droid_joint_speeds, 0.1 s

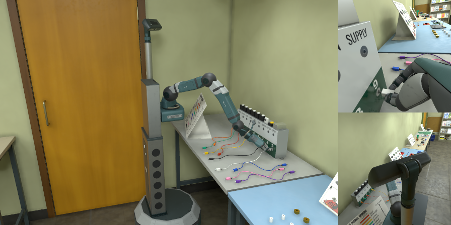R joints 50 62 87 -23 63, 550 -529 55, 72 -3 -69, -9 -99 -5, 0, tips 15 36 124, 17 58 124, 7 45 63. Torso joints 716. Base. Camera -444 -1901 812, 24 93 -30, 97 -26 -3

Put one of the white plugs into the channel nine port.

[-0.03, 0.01, -0.07, 0.11, 0.11, 1.00, 0.000, 0.000, 0.000, 0.000, 0.000, 0.000, 0.000, 0.000, 0.000, 0.000, 0.000, 0.000, 0.00]
